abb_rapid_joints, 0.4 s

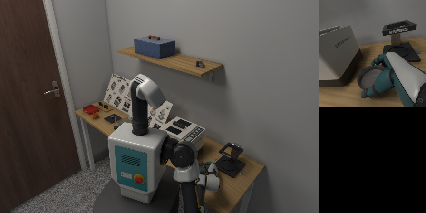R joints -25 17 123 22 -26 52, 402 -223 808, 50 64 -59, 84 -52 15, 84, tips 15 -4 125, 21 90 127, 4 101 125, -13 95 121, -28 94 107. Torso joints 318. Base. Camera -661 -342 1804, 82 31 -48, 35 -94 0
MoveAbsJ [-24.9,17.5,122.6,22.1,-25.7,51.9], vmax, fine, tool0;
g_MoveTo 83.9;
Set_thumb [15.1,-3.7,125.2];
Set_index [20.8,89.7,126.8];
Set_middle [3.7,100.7,124.9];
Set_ring [-12.6,94.7,121.3];
Set_little [-28.2,94.4,107.3];
Set_torso [318.3];
Set_base [0.0,0.0,0.0];

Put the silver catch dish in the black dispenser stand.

MoveAbsJ [-27.8,18.1,122.1,-8.5,-24.7,85.3], vmax, fine, tool0;
g_MoveTo 69.2;
Set_thumb [13.1,7.3,127.2];
Set_index [20.8,88.7,126.8];
Set_middle [3.9,93.1,125.1];
Set_ring [-11.9,91.4,121.5];
Set_little [-27.5,95.4,107.4];
